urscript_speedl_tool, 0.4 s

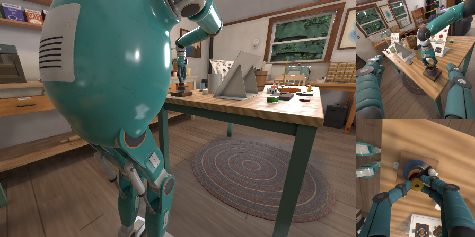R 22 45 1077, 0 100 1, 39 -1 92, 16, tips 0 -16 146, 12 17 146, -12 17 146. L -226 -207 1087, 95 25 19, 9 35 -93, 126, tips 0 75 145, 12 -74 147, -12 -74 147. Base. Camera 936, 0 29 96, 100 2 0

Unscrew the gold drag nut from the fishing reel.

speedl(in_tool([0.000, 0.001, -0.002, 0.00, -0.01, -1.74]), a=5) # right
rq_move(252) # right
set_thumb([0.000, -0.015, 0.005]) # right
set_index([0.000, 0.008, 0.004]) # right
set_middle([0.000, 0.009, 0.003]) # right
speedl(in_tool([0.000, 0.000, 0.000, 0.00, 0.00, 0.00]), a=5) # left
rq_move(0) # left
set_thumb([0.000, 0.000, 0.000]) # left
set_index([0.000, 0.000, 0.000]) # left
set_middle([0.000, 0.000, 0.000]) # left
set_base([0.000, 0.000, 0.000])
